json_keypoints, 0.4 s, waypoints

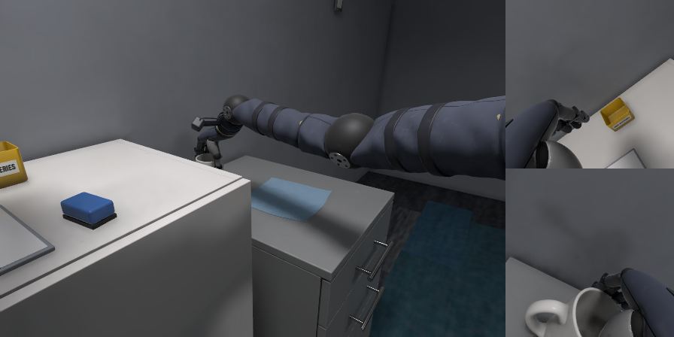R 794 -425 72, 13 -3 -99, 97 -21 14, 78, tips 15 0 124, 21 93 125, 4 94 125, -12 94 122, -28 97 106. L 608 59 474, 0 0 -100, -100 0 0, 96, tips 15 12 123, 21 -106 124, 4 -106 125, -13 -107 122, -28 -104 102. Camera 180 142 388, 58 -73 -37, -79 -62 -1
{"right": {"points": [777.6, -421.5, 190.5, 746.1, -415.0, 64.9, 841.1, -435.4, 78.3], "thumb": [15.3, 0.4, 124.3], "index": [21.0, 92.6, 125.4], "middle": [4.1, 94.4, 125.2], "ring": [-12.4, 94.3, 121.6], "little": [-28.1, 97.1, 105.7]}, "left": {"points": [608.2, 58.9, 594.1, 550.1, 58.9, 474.2, 666.1, 59.0, 474.1], "thumb": [15.1, 12.0, 123.1], "index": [21.1, -105.7, 124.2], "middle": [4.0, -106.2, 125.3], "ring": [-12.5, -106.9, 121.5], "little": [-28.1, -104.4, 102.2]}}

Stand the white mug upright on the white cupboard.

{"right": {"points": [777.6, -421.4, 190.6, 749.4, -415.6, 65.5, 837.8, -434.5, 78.0], "thumb": [14.8, 7.2, 124.7], "index": [21.0, 90.9, 125.9], "middle": [4.1, 87.9, 125.2], "ring": [-12.4, 87.7, 121.6], "little": [-27.5, 91.3, 108.0]}, "left": {"points": [608.0, 58.7, 594.2, 550.0, 58.7, 474.3, 666.0, 58.8, 474.2]}}
